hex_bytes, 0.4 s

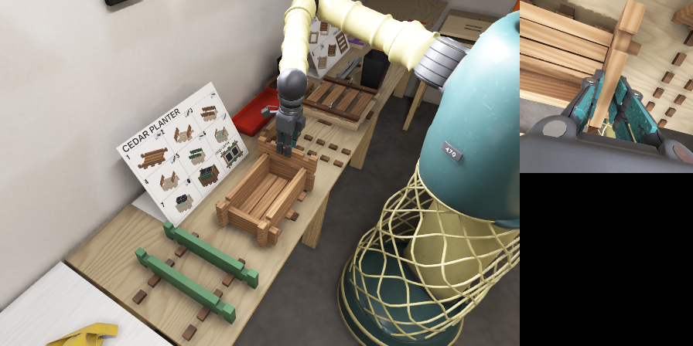R 88 698 816, -1 100 1, 51 0 86, 18. Camera 854, 0 71 71, 100 0 0

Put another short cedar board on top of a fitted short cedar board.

7E57F480C7F88297FFFFF
